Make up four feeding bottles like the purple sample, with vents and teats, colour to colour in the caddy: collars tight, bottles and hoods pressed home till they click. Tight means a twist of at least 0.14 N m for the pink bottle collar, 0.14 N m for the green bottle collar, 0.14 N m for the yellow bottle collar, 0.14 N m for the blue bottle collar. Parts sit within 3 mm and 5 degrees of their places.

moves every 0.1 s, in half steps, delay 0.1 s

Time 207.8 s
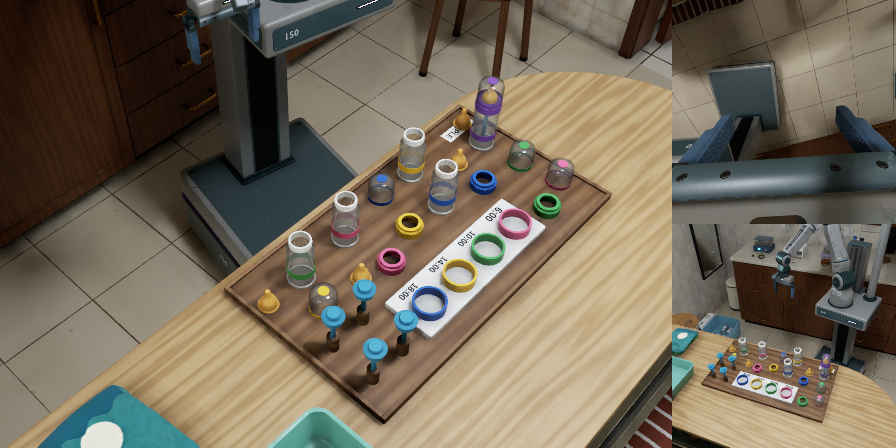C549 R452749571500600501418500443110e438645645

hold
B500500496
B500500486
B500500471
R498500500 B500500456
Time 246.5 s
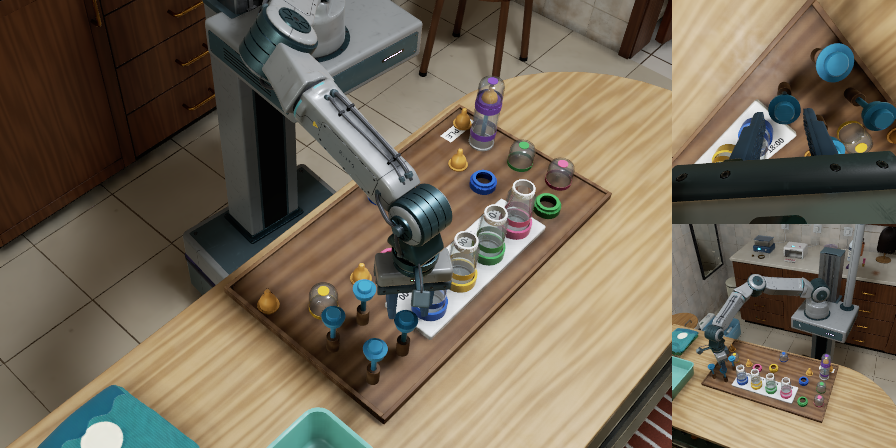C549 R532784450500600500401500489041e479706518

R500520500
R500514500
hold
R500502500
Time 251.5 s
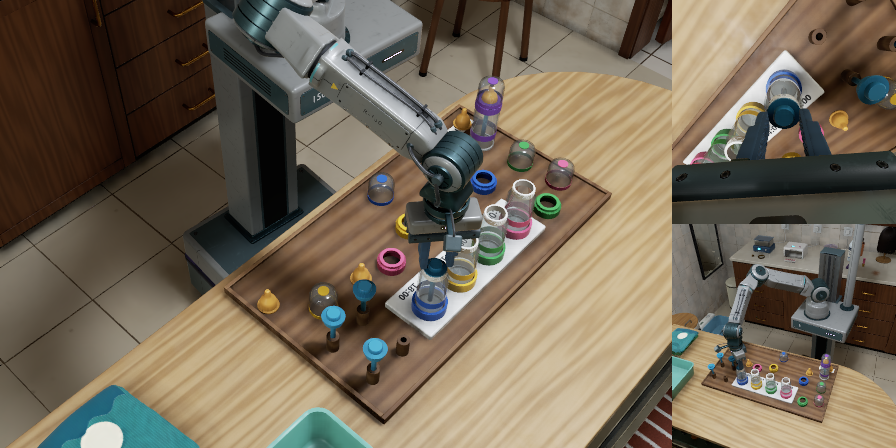C549 R543774470500600500401500489032e477692523

R425462487500500500509
R407496484
R405528484
R417550486
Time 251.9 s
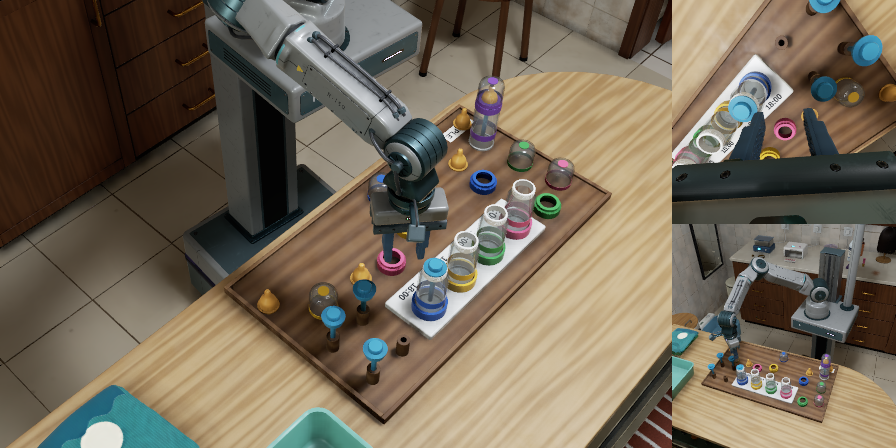C549 R525772467500600500401500489041e465690527

R437556489
R463550494
R480540497
R494522499
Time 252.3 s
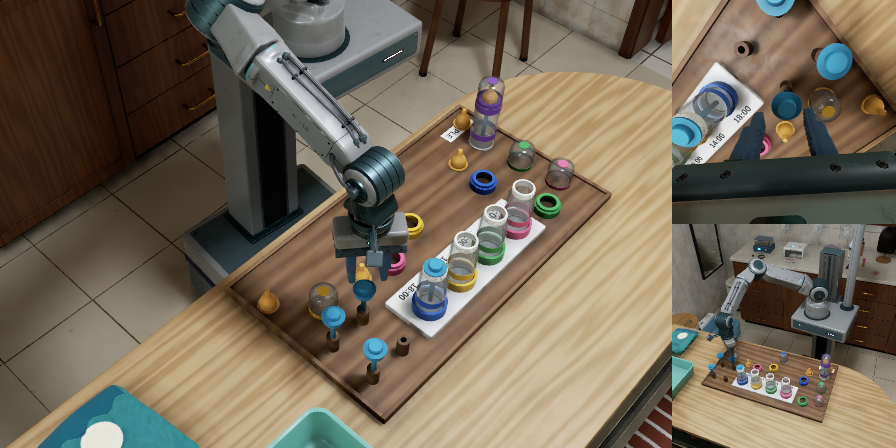C549 R515783465500600500401500489041e459695526

hold
hold
hold
R500510500
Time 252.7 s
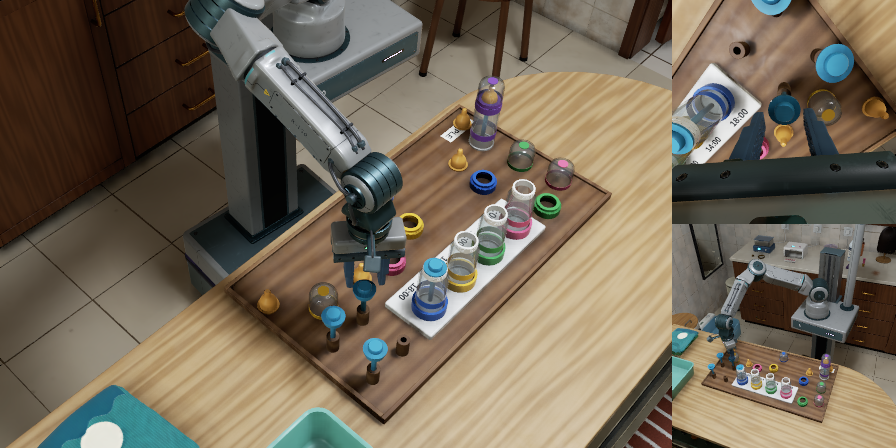C549 R515784465500600500401500489041e459695526

R500520500500500500489
R500520500
R500514500
hold
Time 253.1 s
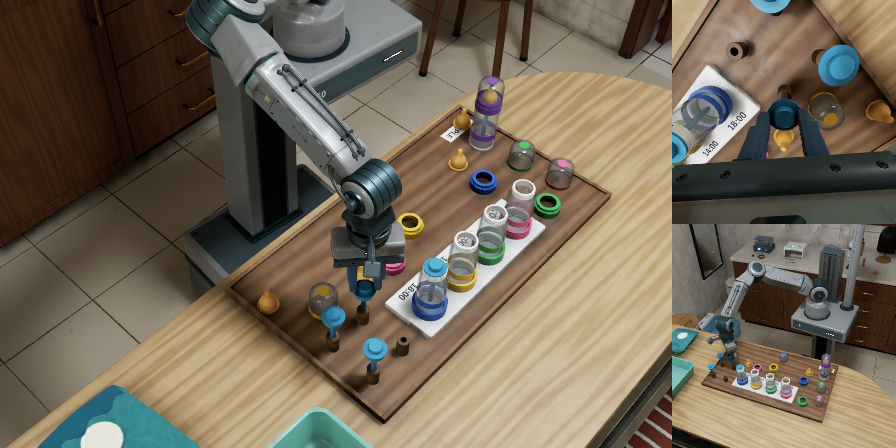C549 R515788465500600500401500489030e459697525

R500502502
R500500500500500500482
R500500500
hold
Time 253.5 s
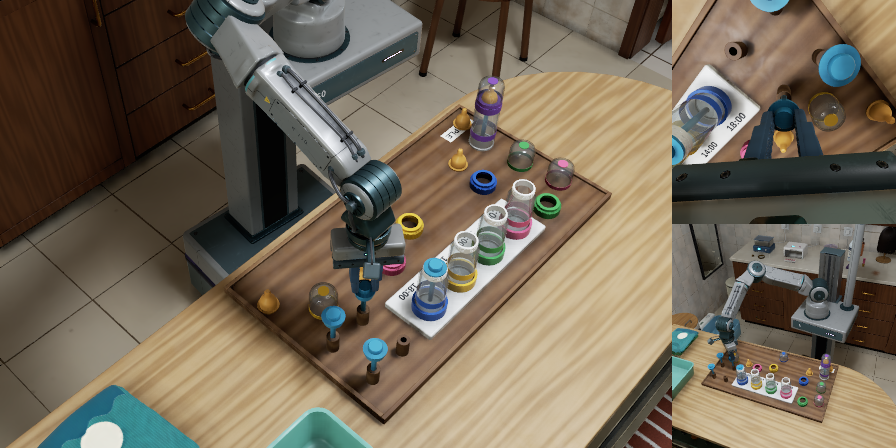C549 R515788465500600500401500489021e459697525

hold
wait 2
R500472500
R500440500
R500412500
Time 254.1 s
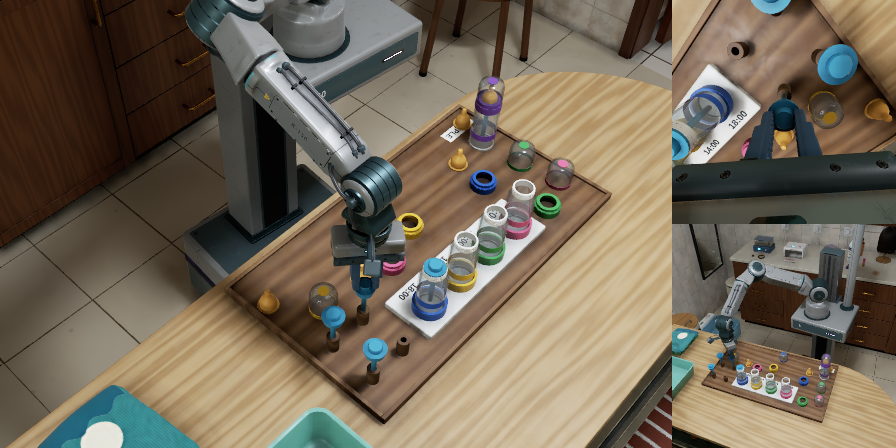C549 R515782465500600500401500489021e459694527

R504400503
R524404512
R551416523
R576430533
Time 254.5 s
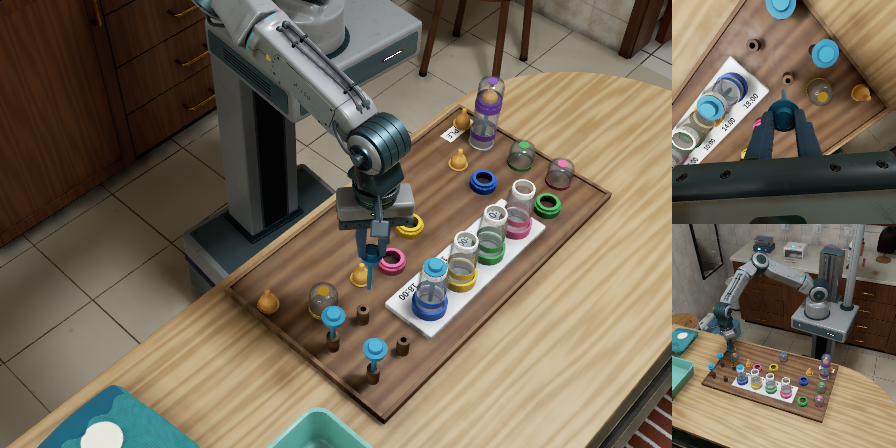C549 R521762468500600500401500489021e462684531

R585442539
R588450541
R590454544
R594458544500500498500
